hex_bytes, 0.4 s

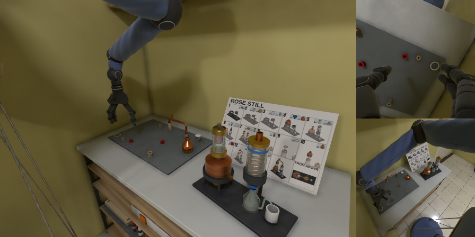R -337 405 978, 0 100 -1, -92 0 40, 119, tips 0 -72 177, 15 70 179, -15 70 179. Base. Camera 535, -2 38 92, 100 5 0

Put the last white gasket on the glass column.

7F980C80A8008008003058007DD80180082E80180082580E800800800
